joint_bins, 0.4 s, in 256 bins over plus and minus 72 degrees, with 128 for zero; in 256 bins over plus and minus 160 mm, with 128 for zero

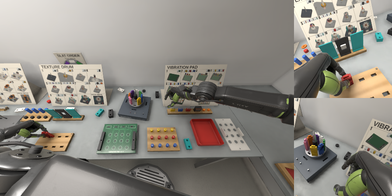R joints 92 38 -105 107 -111 35 -116, 479 -6 164, -17 38 -91, 91 42 0, 28, tips 15 17 124, 15 77 125, 6 43 74, -10 40 66, -21 39 59. L joints 21 112 -101 82 42 47 78, 164 631 73, 11 -36 -93, -95 -30 0, 1, tips 16 -34 124, 16 -55 126, 6 -45 63, -10 -43 56, -22 -41 51. Torso joints 444. Base. Camera 97 22 610, 64 16 -75, 25 -97 0

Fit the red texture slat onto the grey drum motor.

128 128 128 128 128 128 128 74 128 128 128 128 128 128 128 128 128 128 128 128 128 128 128 127 131 130 130 127 128 130 0 128 128 128 128 128 128 128 128 128 128 128 128 128 128 128 128 128 128 128
